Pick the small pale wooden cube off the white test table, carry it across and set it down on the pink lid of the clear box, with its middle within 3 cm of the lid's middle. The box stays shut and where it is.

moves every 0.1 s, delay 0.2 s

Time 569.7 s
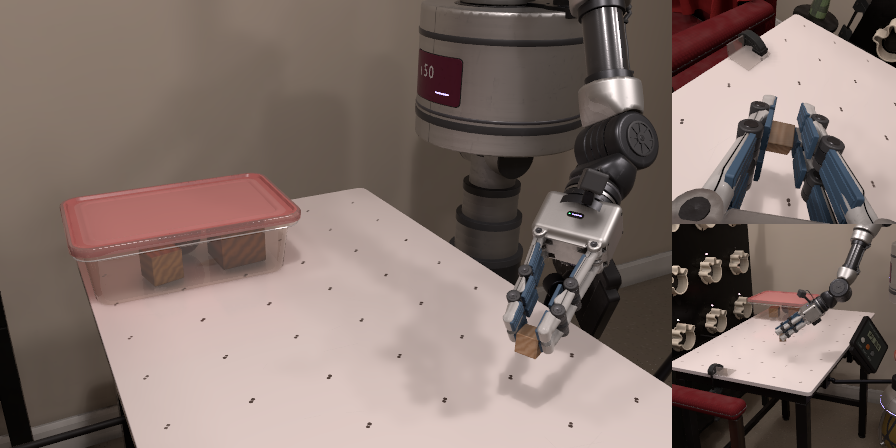C524 R555598405450556434421500561024e585498500

R486486511
R478480517500501500500
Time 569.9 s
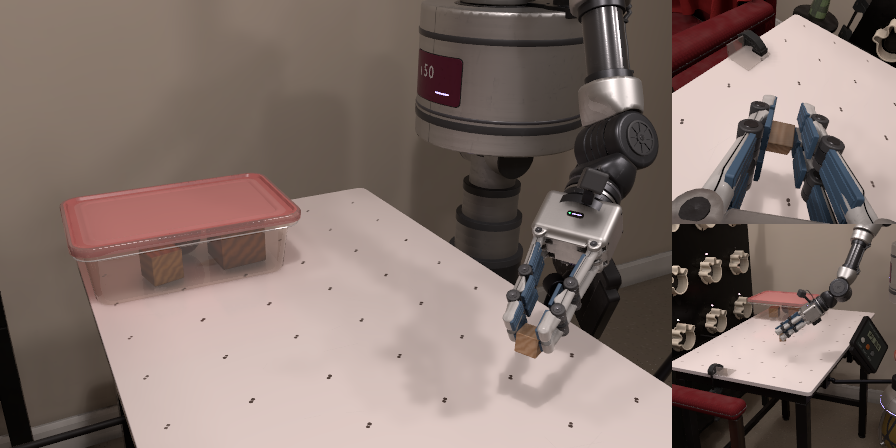C524 R555597406450556434421500561024e584497500

R472481522500503500500
R466482526500505500500
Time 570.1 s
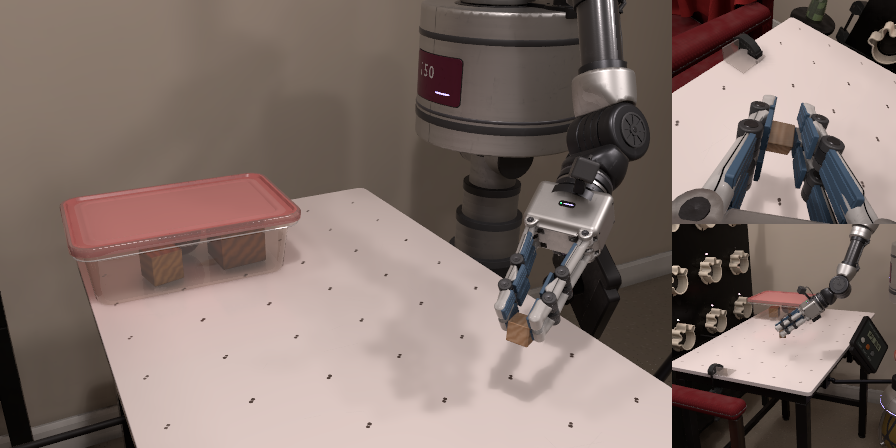C524 R551593409450556434421500561024e582491499

R461483531500507500500
R456484535500508500500
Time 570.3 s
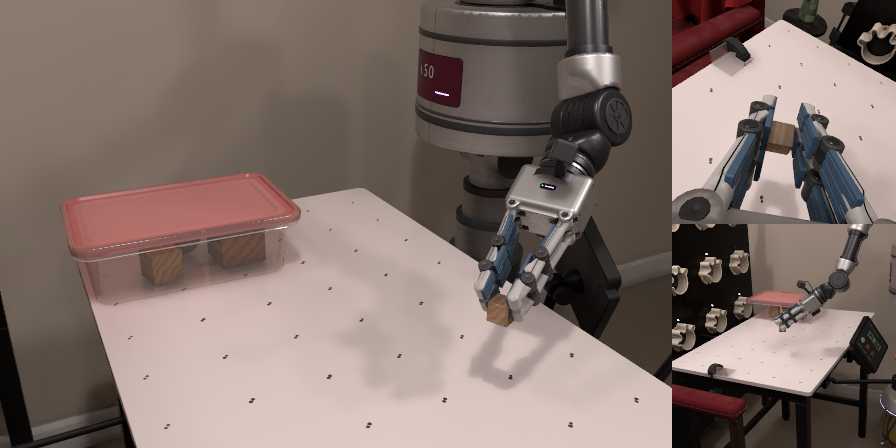C524 R545590414448556435422501563024e579485500

R453486537500509501500
R452489538501510501500
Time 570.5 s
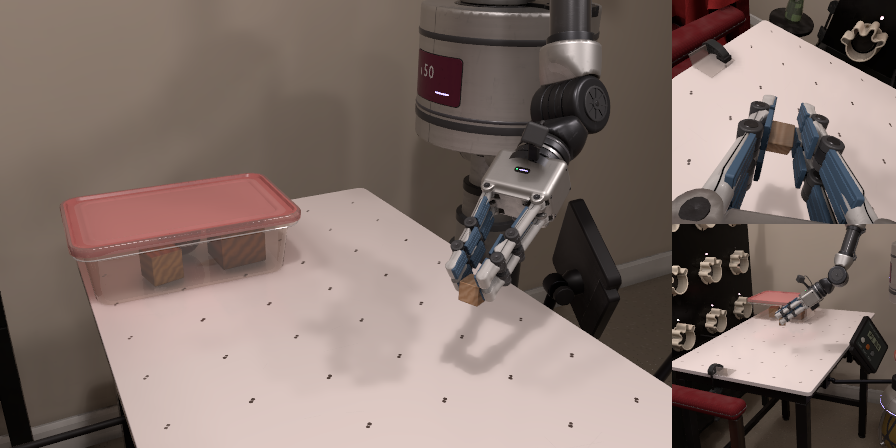C524 R539587418446556437425501566024e577482500

R451491538501511500500
R451492538500512500500
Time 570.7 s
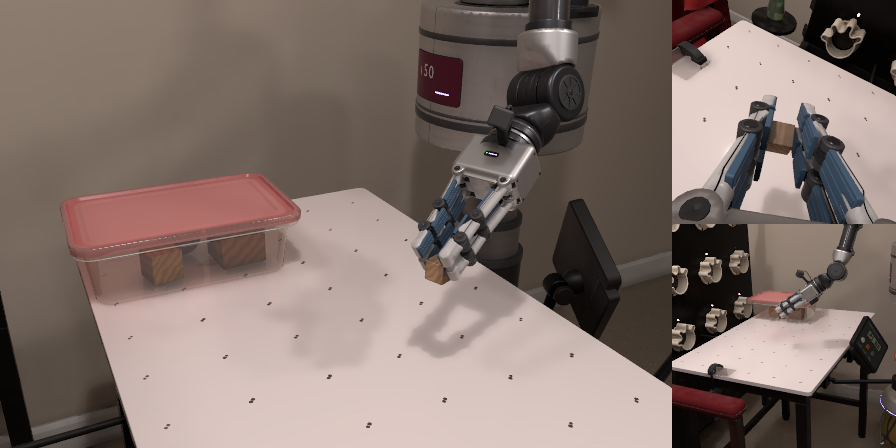C524 R528584427441556441429500571024e570475502

R451494538500512500500
R452495538500513501500
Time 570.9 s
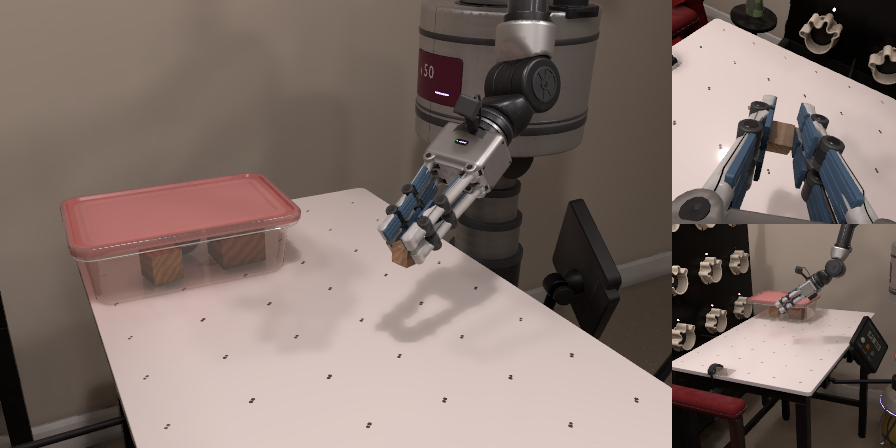C524 R521583433438556445433500575024e567473502

R451496539500513501500
R452496539500513500500
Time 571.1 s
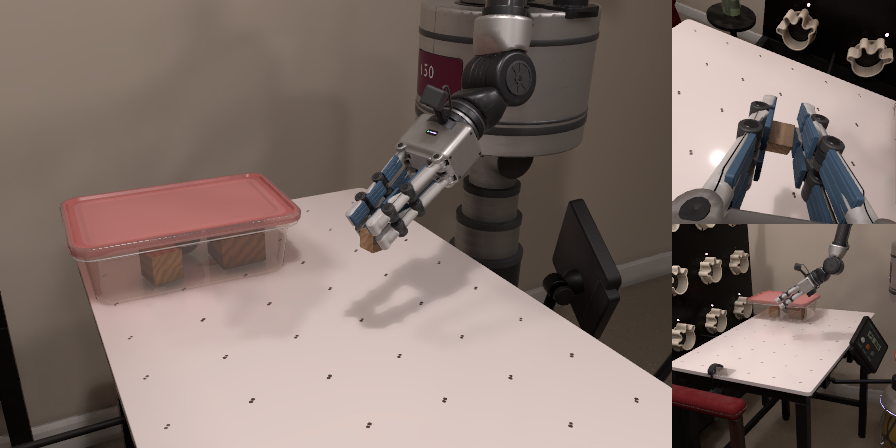C524 R509582442433556451441500581024e560470504

R452497539500512500500
R452498538501512500500
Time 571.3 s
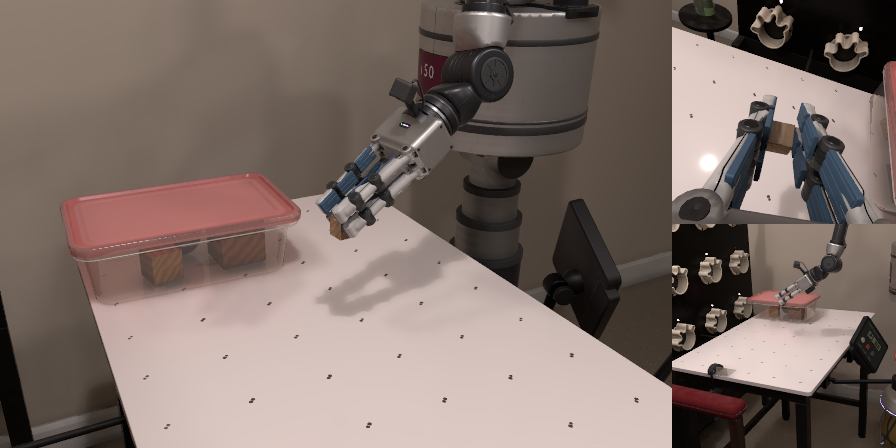C524 R502581447430556455446500584024e557469505

R452499538500512500500
R452500539500512500500
